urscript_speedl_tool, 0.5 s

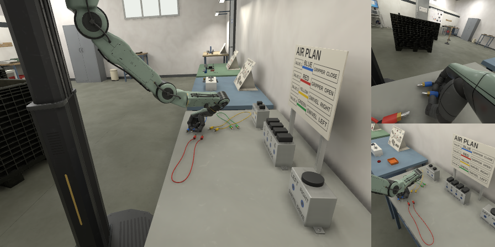R 19 545 1187, -32 91 -26, -63 0 78, 3, tips 23 39 129, 25 71 131, 8 52 90, -13 48 80. Base. Camera 1343, -2 38 92, 100 5 0

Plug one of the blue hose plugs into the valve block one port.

speedl(in_tool([0.000, 0.000, 0.000, 0.00, 0.00, 0.00]), a=5)
rq_move(255)
set_thumb([0.004, 0.032, -0.013])
set_index([0.005, -0.029, -0.014])
set_middle([0.000, -0.001, -0.014])
set_ring([0.000, 0.000, -0.012])
set_base([0.000, 0.000, 0.000])
